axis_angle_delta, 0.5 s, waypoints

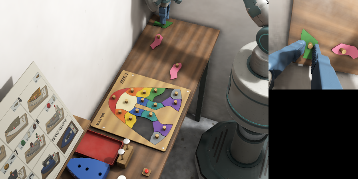R 581 -208 37, 0 5 -100, 0 100 5, 22. Camera 76 1197 1336, 28 -56 -78, -92 -39 -5

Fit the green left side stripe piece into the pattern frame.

position: -0.2 0.1 -0.5
